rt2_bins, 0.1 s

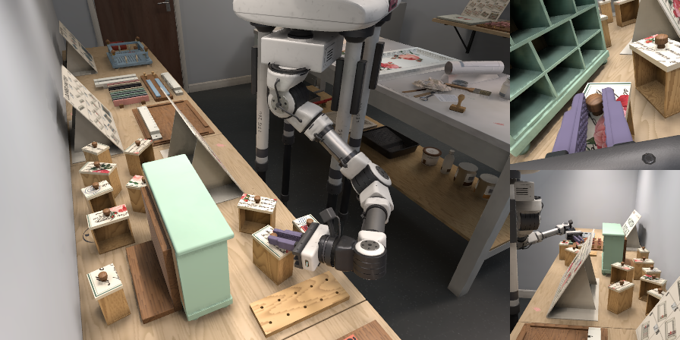R 642 157 119, -4 -98 -20, -100 4 0, 16. Base. Camera 1205 406 718, -73 -40 -55, -48 88 0

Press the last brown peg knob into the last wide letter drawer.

0 128 128 129 128 128 128 254 128 128 128
